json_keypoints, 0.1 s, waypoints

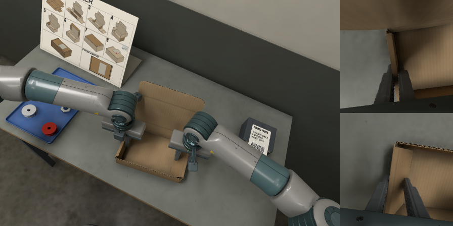R 542 -256 45, 1 -1 -100, 7 100 -1, 32. L 554 -38 32, 1 1 -100, -7 -100 -1, 9. Camera 266 -156 806, 51 -2 -86, 20 -97 14
{"right": {"points": [541.3, -255.1, 165.0, 540.3, -282.2, 45.2, 543.9, -229.9, 44.9]}, "left": {"points": [553.7, -38.8, 152.4, 553.3, -52.3, 32.3, 555.4, -23.5, 32.5]}}

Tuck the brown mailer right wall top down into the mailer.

{"right": {"points": [540.4, -259.5, 155.8, 539.4, -283.4, 35.9, 542.4, -237.3, 35.6]}, "left": {"points": [553.7, -37.6, 145.8, 552.9, -48.5, 25.8, 554.3, -27.2, 25.7]}}
